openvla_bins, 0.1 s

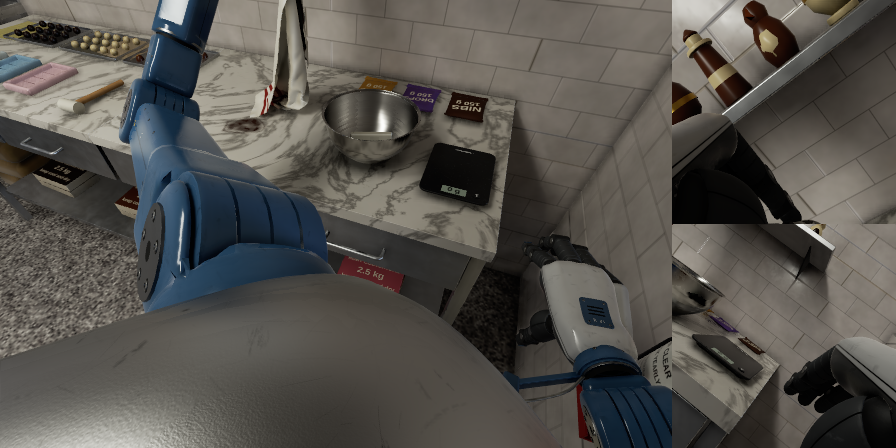R 344 122 611, 13 15 98, 18 -98 12, 136, tips 21 -15 175, 30 149 177, 6 149 178, -18 150 173, -40 147 146. L -113 -636 845, 10 30 95, -22 94 -27, 0, tips 21 -55 178, 25 -75 179, 9 -64 89, -14 -61 79, -31 -59 72. Camera 593, 0 -67 -74

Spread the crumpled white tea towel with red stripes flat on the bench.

128 128 128 128 128 128 255 128 128 128 128 128 128 128 128 128 128 128 128 128 128 128 135 119 114 134 127 125 0 128 128 128 128 128 128 128 128 128 128 128 128 128 128 128
